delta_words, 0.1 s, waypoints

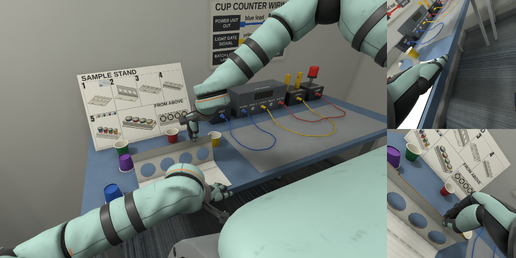R -12 336 510, 0 100 0, -38 0 92, 0, tips 13 34 104, 18 43 106, 6 44 104. L 37 448 314, 9 99 -8, -40 -4 -91, 25, tips 46 -87 62, 22 -120 81, 4 -129 85. Base. Camera 444, -2 51 86, 100 4 0

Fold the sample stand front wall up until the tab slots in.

R right 6 down 2 near 10 tipaway 5 tipleft 2t504528485i497479489m499492496 L down 5 near 1 tipnear 2 tipleft 1 close 15t500500500i500500500m498513512 B500500500
